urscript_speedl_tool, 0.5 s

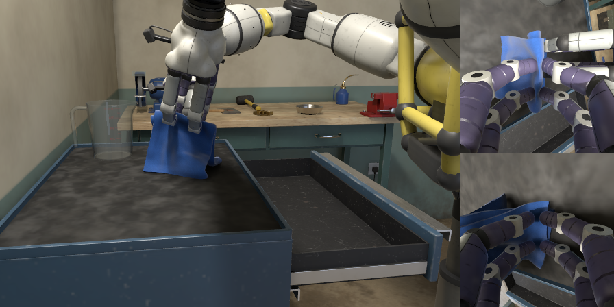R -126 247 1042, -6 81 -59, 13 59 80, 7, tips 29 -16 234, 29 17 235, -29 17 235, -29 -16 234. L -101 157 964, -19 88 43, 18 -40 90, 3, tips 30 17 234, 29 -12 231, -29 -14 232, -29 15 233. Camera 1242, 0 24 97, 100 0 0

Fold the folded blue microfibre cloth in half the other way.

speedl(in_tool([0.000, -0.006, -0.014, 0.00, 0.00, 0.00]), a=5) # right
rq_move(239) # right
set_thumb([0.000, 0.000, 0.000]) # right
set_index([0.000, 0.000, 0.000]) # right
set_middle([0.000, 0.000, 0.000]) # right
set_ring([0.000, 0.000, 0.000]) # right
speedl(in_tool([0.006, 0.001, -0.020, -0.02, -0.11, -0.12]), a=5) # left
rq_move(255) # left
set_thumb([0.000, 0.000, 0.000]) # left
set_index([0.000, 0.000, 0.000]) # left
set_middle([0.000, 0.000, 0.000]) # left
set_ring([0.000, 0.000, 0.000]) # left
